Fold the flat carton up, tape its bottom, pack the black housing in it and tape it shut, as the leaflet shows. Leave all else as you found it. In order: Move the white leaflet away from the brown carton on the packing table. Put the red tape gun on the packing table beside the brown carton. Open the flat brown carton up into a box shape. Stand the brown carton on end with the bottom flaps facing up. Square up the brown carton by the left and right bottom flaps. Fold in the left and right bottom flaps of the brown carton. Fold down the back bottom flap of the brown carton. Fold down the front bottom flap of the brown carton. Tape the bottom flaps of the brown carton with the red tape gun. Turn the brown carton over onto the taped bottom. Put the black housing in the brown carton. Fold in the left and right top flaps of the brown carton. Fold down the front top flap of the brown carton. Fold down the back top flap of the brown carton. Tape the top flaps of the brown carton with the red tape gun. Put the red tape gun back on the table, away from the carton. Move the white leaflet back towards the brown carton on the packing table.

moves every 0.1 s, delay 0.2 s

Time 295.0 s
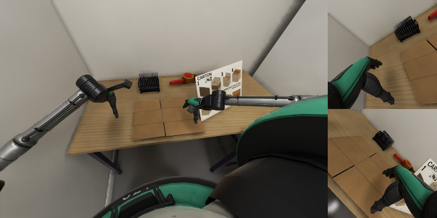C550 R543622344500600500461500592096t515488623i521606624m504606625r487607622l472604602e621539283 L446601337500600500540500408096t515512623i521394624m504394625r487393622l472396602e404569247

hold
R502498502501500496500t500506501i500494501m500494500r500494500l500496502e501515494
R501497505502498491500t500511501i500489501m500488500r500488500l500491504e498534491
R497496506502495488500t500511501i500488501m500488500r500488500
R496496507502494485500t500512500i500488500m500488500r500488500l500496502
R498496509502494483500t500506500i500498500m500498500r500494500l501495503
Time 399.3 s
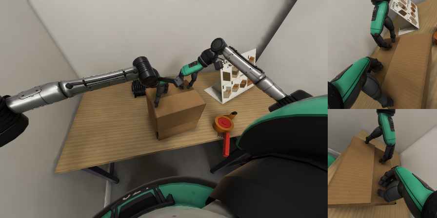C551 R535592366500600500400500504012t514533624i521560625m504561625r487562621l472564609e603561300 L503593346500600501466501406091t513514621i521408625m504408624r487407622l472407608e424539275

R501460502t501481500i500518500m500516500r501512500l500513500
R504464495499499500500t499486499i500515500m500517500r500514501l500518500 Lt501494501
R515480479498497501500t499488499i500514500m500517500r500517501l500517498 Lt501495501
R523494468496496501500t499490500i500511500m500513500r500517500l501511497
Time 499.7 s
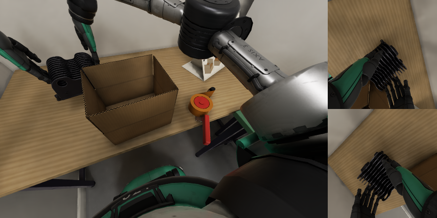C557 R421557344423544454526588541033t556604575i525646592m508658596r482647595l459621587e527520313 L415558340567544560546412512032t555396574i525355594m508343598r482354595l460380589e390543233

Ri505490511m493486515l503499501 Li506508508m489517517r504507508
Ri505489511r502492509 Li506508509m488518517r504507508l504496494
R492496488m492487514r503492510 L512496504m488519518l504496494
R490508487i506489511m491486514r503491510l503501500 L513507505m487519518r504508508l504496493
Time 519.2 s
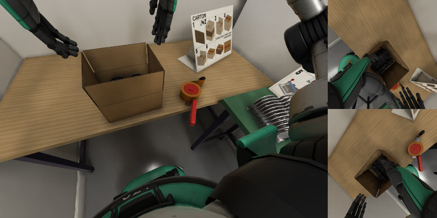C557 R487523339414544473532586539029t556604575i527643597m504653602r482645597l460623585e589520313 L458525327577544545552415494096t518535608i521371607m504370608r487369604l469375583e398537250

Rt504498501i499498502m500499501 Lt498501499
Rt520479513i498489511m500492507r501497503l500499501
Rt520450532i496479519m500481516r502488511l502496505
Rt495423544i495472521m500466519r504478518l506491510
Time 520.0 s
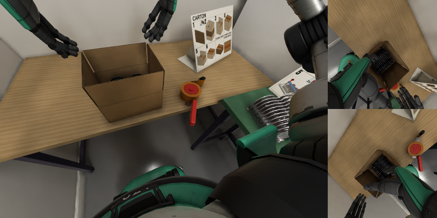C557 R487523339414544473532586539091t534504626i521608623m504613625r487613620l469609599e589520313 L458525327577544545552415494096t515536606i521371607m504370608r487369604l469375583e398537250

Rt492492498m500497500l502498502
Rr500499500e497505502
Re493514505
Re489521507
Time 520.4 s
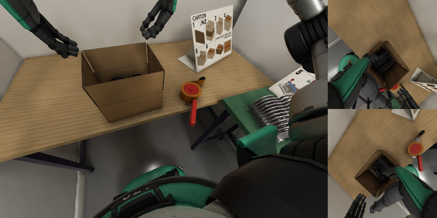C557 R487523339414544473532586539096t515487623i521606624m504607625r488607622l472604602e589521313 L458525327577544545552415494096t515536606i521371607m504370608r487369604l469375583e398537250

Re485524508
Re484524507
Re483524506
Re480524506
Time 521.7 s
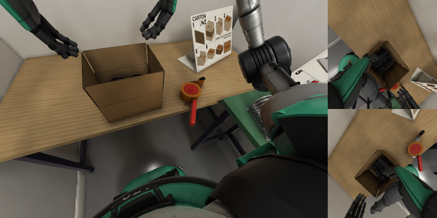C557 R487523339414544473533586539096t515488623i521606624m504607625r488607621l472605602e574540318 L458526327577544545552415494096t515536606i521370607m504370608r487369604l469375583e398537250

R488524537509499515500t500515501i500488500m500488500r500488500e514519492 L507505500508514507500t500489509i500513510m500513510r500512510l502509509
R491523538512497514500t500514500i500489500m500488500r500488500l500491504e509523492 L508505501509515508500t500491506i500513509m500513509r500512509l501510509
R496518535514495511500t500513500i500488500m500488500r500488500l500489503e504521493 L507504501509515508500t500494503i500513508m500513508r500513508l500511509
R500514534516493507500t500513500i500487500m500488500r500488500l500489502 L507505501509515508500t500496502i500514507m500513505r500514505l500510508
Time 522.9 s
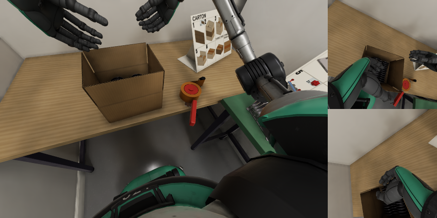C557 R486535372416539463492560580018t515529624i521563626m504563625r488563622l472565609e577548316 L466532327579558517554444437076t515505625i521415626m504414626r487415622l472402605e398541249

R513498511514488496500t501506498i500495499m500496499 L508505500509515508500t500490500i500512500m500512500r500512500
R513498508514488496500t500502500i500499500m500499500 L509505500509515508500t500490500i500512500m500512500r500512500
R513497506515487497500t500505499i500497499m500499500 L509504500509514508500t500490500i500513500m500512500r500511500
R515499504515488497500t500499501i500502500m500501500 L508504500509514508500t500490500i500506500m500505500r500506500l500491495
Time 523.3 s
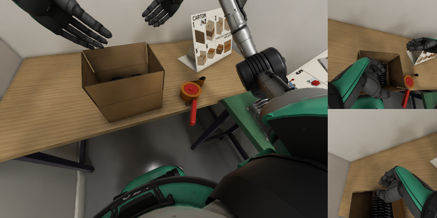C557 R492535376425551457480543588010t515534624i521559625m504560625r488561622l473563609e576545316 L469534327575566508544459420048t515493625i521429626m504430625r487430622l472402605e398541248

R517500501515488497500 L508504499509515508500t500489500i500505500m500504500r500503500
R518501498515489497500 L508505500509515507500t500488500
R518502495515489497500t500499500 L509505500509515507500t500487500
R520504492516489497500 L509505500510514508500t500496500
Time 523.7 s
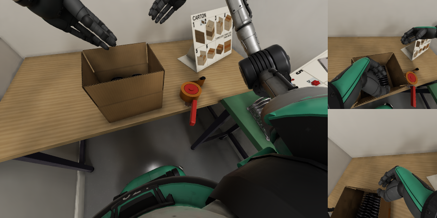C557 R499535378436563457465525590011t515534624i521560625m504560625r488561622l473563609e579545316 L472536326568573501529475408026t515480625i521439626m504439625r487439622l472394601e399542249

R520506489516490498500 L509504500510514508500t501489497i499506498m500503499
R520508486516490498500 L509503500509515508500t500497500i500500499m500500499l500502502
R521510484516490498500 L509504500509515508500t500496499i500501500m500501500l500506504
R523512482516490498500 L509506499509514508500t501489496i500505498m500503499l500510506
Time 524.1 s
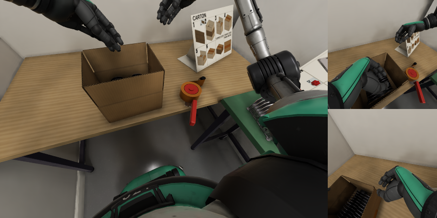C557 R507538375444575465452506588012t515533624i521560625m504560625r488561622l473563609e588548311 L476538326559581499511490401011t516468624i521443625m504441625r487439622l472393600e400543250

R523512479516490497500e533504477 L509506498509514507500t502478491i499511496m500506498l501513506
R523511475515489496500e534500475 L509505498509515507500t502482493l501514505
R522509474514488496500 L509505498509515508500t501491497i500505498m500502499l501515503
R522508474513487495500 L508505498509515508500t499513504i501494502m500494502l500498500
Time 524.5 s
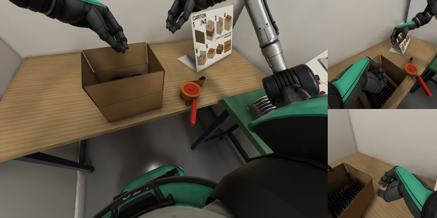C557 R518544366453585478438486578012t515533624i521560625m504560625r488561622l473563609e601550302 L479541326548588498487505401000t516455620i520446623m504446623r487439622l472409608e401544251

R523506477512486495500 L508505499509514508500t499512505l500521500
R523505479511485494500 L509506500509514508500l499518501
R523504480510485494500 L509506500509515508500i500498501l501520499
R523503481509484494500 L509504499509515507500l501508499
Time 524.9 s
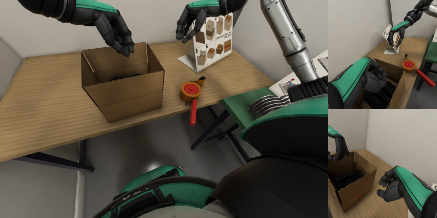C557 R527547357461591485426478563012t515533624i521560625m504560625r488561622l473563609e612547292 L482544326538593500468513406010t515465624i521441625m504441625r487439622l472425611e403545252

R522502481508484494500 L509504499509515507500
R520500481508484494500 L508505499509514508500
R515500485506488496500 L506504499507511506500
R508500493503494498500
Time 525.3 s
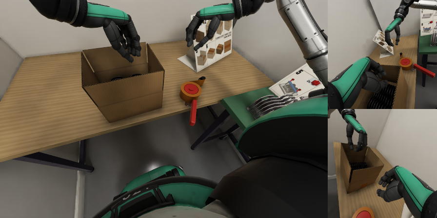C557 R536548350472596491412478542012t515533624i521560625m504560625r488561622l473563609e617545286 L486546326528596505447520418012t515467625i521440626m504440625r487439622l473437610e404546254

hold
hold
R500500500499500500500
hold
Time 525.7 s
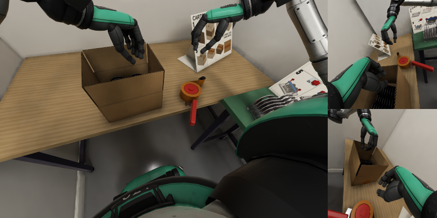C557 R539548347475597493408479533012t515533624i521560625m504560625r488561622l473563609e617546286 L487547326525597508440521423012t515467625i521440626m504440625r487439622l473437610e405546254

R501498498 L501499499
R502491497e496503501 L501493498e504497499
R501482497e492501502 L501483498e509493498
R501475498501500500500e490493503 L500475498501500501500e512488498
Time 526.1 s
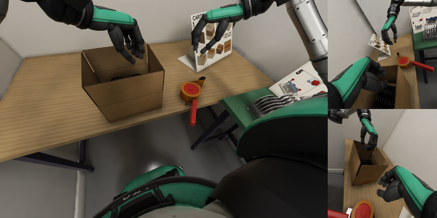C557 R540547347475597492408479533012t515533624i521560625m504560625r488561622l473563609e617548286 L487547326525597508441521422012t515467625i521440626m504440625r487439622l473437610e405546254

R500475498e490489504 L500475499e513487498
R500477500e491487503 L500478500500500500500e512487498
R499483501e492488501 L500484501e511489496
R499493502499500500500e493495501 L499493502499500500500e509497497
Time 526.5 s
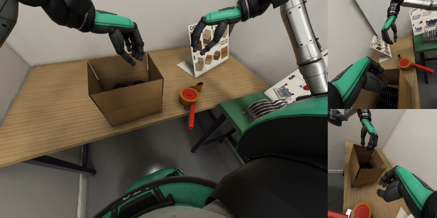C555 R538548350475597493408478533012t515533624i521560625m504560625r488561622l473563609e611553292 L485547329524597509440522423012t515467625i521440626m504440625r487439622l473437610e408551257

Re495501501 Le506502500
hold
hold
hold
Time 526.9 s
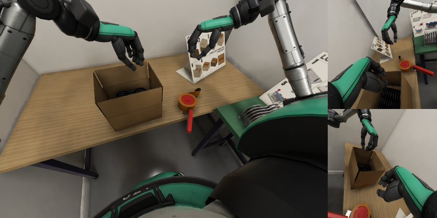C554 R537551352475596492408479533012t515533624i521560625m504560625r488561622l473563609e608558293 L484550331524597508441521422012t515467625i521440626m504440625r487439622l473437610e410556258

hold
Le505506501
Le513515503
Le520520505
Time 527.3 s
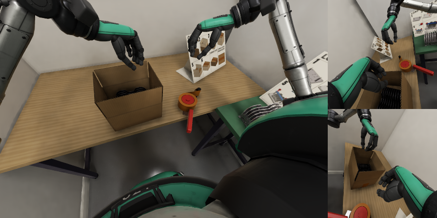C554 R537550352475596492408479533012t515533624i521560625m504560625r488561622l473563609e608558293 L484549331524597508441521422012t515467625i521440626m504440625r487439622l473437610e411556258

Le518517504
hold
hold
hold
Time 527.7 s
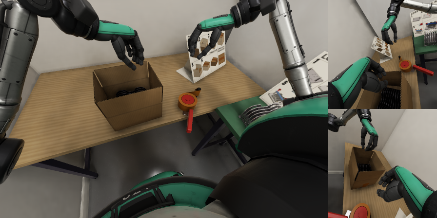C554 R537550352475596492408479533012t515533624i521560625m504560625r488561622l473563609e608558293 L484549331524597508441521422012t515467625i521440626m504440625r487439622l473437610e417563260

B501502501
B505510504
L499500500 B512523509
B519536514
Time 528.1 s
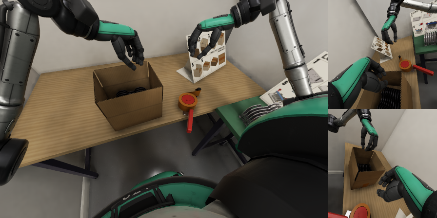C554 R537550352474596492408478533012t515533624i521560625m504560625r488561622l473563609e607558293 L484549331524597508440521422012t515467625i521440626m504440625r487439622l473437610e416563260

B524546518
B527552521
B527553521
B525548520
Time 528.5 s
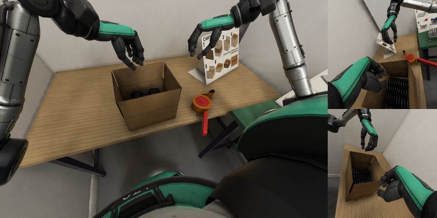C554 R537550352475596492408479533012t515533624i521560625m504560625r488561622l473563609e609558293 L484550331524597508441521422012t515467625i521440626m504440625r487439622l473437610e418562259

B521541517
B516530512
B509517506
hold
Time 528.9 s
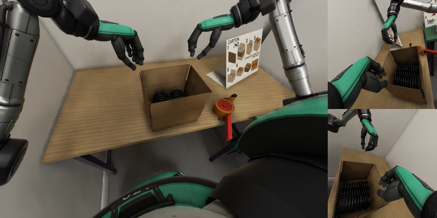C554 R537550352475597492408479533012t515533624i521560625m504560625r488561622l473563609e609558293 L484550331525597508441521422012t515467625i521440626m504440625r487439622l473437610e418563260

hold
hold
hold
hold
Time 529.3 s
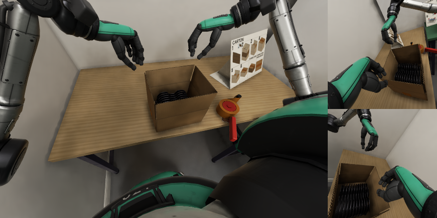C554 R537550352475596492408478533012t515533624i521560625m504560625r488561622l473563609e607558293 L484549331524597508440521423012t515467625i521440626m504440625r487439622l473437610e416563260

R518509498 L497516495
R542519495 L499531489
R553524494 L501537488
R550524496 L500533491500500499500
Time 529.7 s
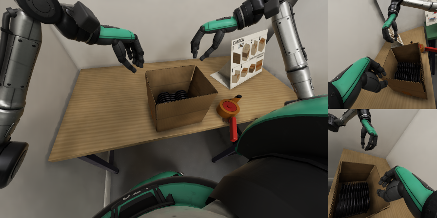C554 R548555351475596493408478533012t515533624i521560625m504560625r488561622l473563609e611561288 L484558328524597508441521422012t515467625i521440626m504440625r487439622l473437610e416567256

R540526498500499499500 L498531495
R529528498 L498529497
R516532499 L498527498
R507535499 L500525498
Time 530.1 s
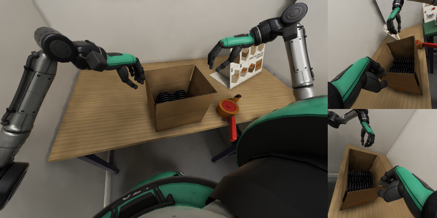C554 R562565350475596493408478533012t515533624i521560625m504560625r488561622l473563609e611568280 L483569326525596508441522422012t515467625i521440626m504440625r487439622l473437610e414574248

R501537499 L500524498
R497534497 L502523499
R486522494 L514515503
R474508491 L527506508
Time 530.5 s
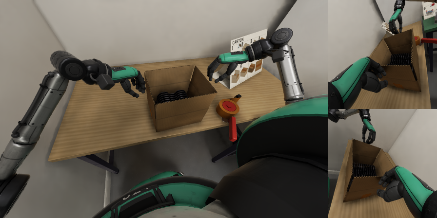C554 R563580350475597492408479533012t515533624i521560625m504560625r488561622l473563609e609575275 L483579326525596508441522422012t515467625i521440626m504440625r487439622l473437610e414578244

R472501491 L529501509
R475502492 L526504508i500499500
R477505493i501503501 L522507506i500497500
R478508493i501505502 L521510505i500494501
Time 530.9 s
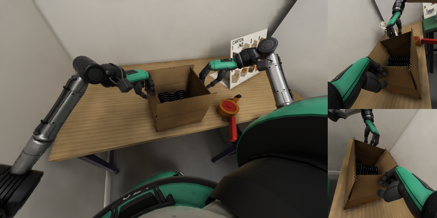C554 R552582346476597493408479533010t515533624i520555624m504560625r488561622l473563609e607578273 L495582330525597508441521422010t515467625i521445624m504440625r487439622l473437610e421579249

R480511494i501507502 L519513504
R482514495i501509503 L518515504i501492502e506499505
R485516497i501510503 L515518504i501491502e500496504
R487518498i501511503 L512519503i501491503e500499502
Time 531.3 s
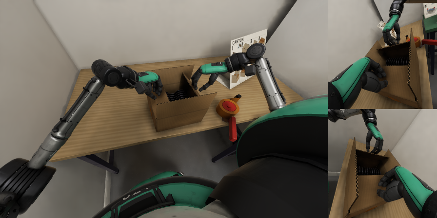C554 R545587344476597493408479532009t515533624i521555624m504560625r488561622l473563609e605580272 L502587332525597508441522422010t515467625i521444624m504440625r487439622l473437610e425580251

R490518499i501511503 L508520502i501491503
R492519499i501510503 L507520502i501491503
R495517500 L506518502
R497516499i500503500 L505516501i500499500
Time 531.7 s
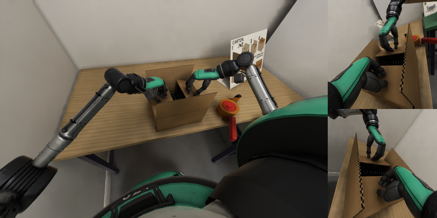C554 R541594344475597493408479532015t515533624i522566627m504560625r488561622l473563609e604582270 L506594333525596508441522422016t514468625i522435627m504440625r487439622l473437610e426580251

R498511500i499495498 L503512501t501498499i499505498
Ri499494498
Li500503499
Ri500498500 Lt501501500
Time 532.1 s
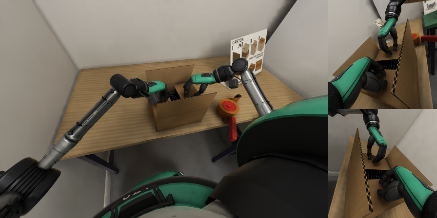C554 R540597343475597493408479532013t515533624i521563626m504560625r488561622l473563609e603583269 L507597333525596508441522423011t515465624i521438625m504440625r487439622l473437610e427581251

R500500500 L500499500t501506500i500497500m500496500r500496500l500496500
R500488501 L499481500t501513500i500491500m500490500r500490500l500491500
R500474501 L499462500500501500500t501522501i500486500m500485500r500489500l500489500
R500464503 L500456499500503501500t501528500i500484500m500483500r500488500l500486500
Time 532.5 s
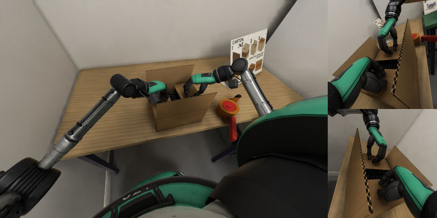C554 R540595343475597493408479532012t515534624i521561626m504560625r488561622l473563609e603583269 L507594333525596508441522422018t515468623i521435625m504436625r487435622l473433610e427580252

R500462504 L503463497500505502500t500520500i500480500m500483500r500486500l500482499
R499463506500500499500 L509478496500508504500t499514500i500477499m500483500r500484500l500484499
R498466508500501497500 L514490496500511505500t499512501i500482500m500483500r500481500l500486497
R495471515501502494500 L516496496500513506500t499513500i500487500m500483500r500483499l500488495
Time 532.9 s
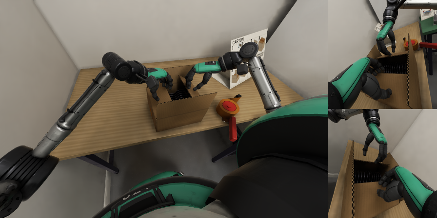C554 R540580345476597493408479532012t515533624i521560625m504560625r488561622l473563609e605578277 L508580332523597506435520427070t516496624i521410625m504413625r487416622l472411609e427574258

R493475522502503492500 L516497497500513506500t500515497i500488498m500483499r500483498l500485492
R491477526503504490500 L516497497500513505500t500515493i500486494m500483495r500482495l499484490
R491478528503504490500 L516497497500513505500t500515492i500484491m500485492r500480492l499482487
R492479529503504490500 L516497497500513506500t499516491i500485490m500488492r501487493l499487490
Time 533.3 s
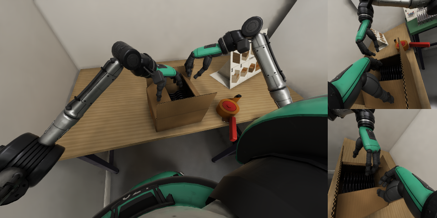C554 R537568354489599496407491536012t515533624i521560625m504560625r488561622l473563609e606567289 L516578330514599502419513442096t515517620i521389621m504388622r487389619l472393600e432569264

R492481531503503492500 L515496497500513506500m500490493r500490493
R490487532502502495500 L515497497500513505500t500506496r500494495l499495496e511482512
R488493533502501497500 L515498497500513505500r500496497l499496496e507477513
R488497533 L516498496501513505500e507475513
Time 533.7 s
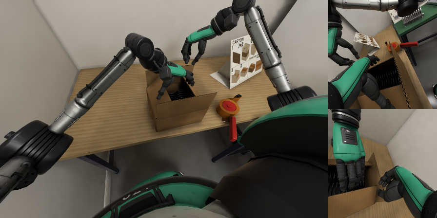C554 R535562366498600499408499539012t515533624i521560625m504560625r488561622l473563609e599558302 L521577329507600500410507457096t514530613i521377613m504377614r487377611l472383592e437563269

R489500533 L515499496501512505500e508477511
R491504530501500500500 L510507498500507503500e503484506
R493508524 L504518499e496493502
R496514514 L500524499500500500500e492498499
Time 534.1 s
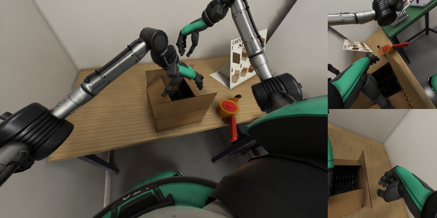C554 R530562379500600499408500540012t515533624i521560625m504560625r488561622l473563609e588556310 L526578328500600500404500472096t515531612i521377613m504376614r488375610l471380589e440554273

R498518504 L499524499e492498499
R499520499 L500523499e494497500
R500521498 L502524499e495498500
R501520498 L500524500e496497500
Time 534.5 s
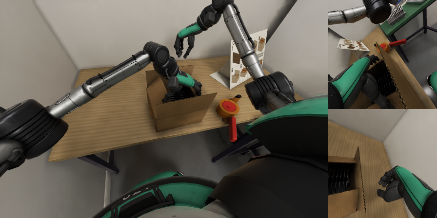C554 R529569383500600500408500540012t515533624i521560625m504560625r488561622l473563609e587558310 L527588328500600500404500472096t515531612i521376613m504375613r488375610l471380589e437552273

R501520498 L497525501e496498499
R501519498 L497525501e498503498
R501518497 L498524500i499500500e500508498
R501512498 L499517500m500501501
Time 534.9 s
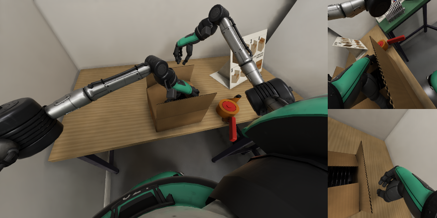C554 R530578382500600500408500540012t515533624i521560625m504560625r488561622l473563609e589561308 L526599328500600501404501472096t515531612i521376612m504375613r488375610l471380589e436552273

Lm501501501
L499505500
Li501500500m500501501
R500500499 Lt500499500
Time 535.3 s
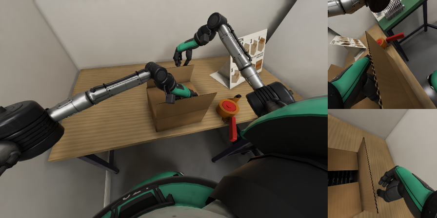C554 R530580381500600500408500540012t515533624i521560625m504560625r488561622l473563609e590562306 L526601328501600501404501472096t515531612i521376612m504375613r488375610l471380589e436553273

R502501494
R504500488
R505499482 Lm500502501
R506497478
R507499476
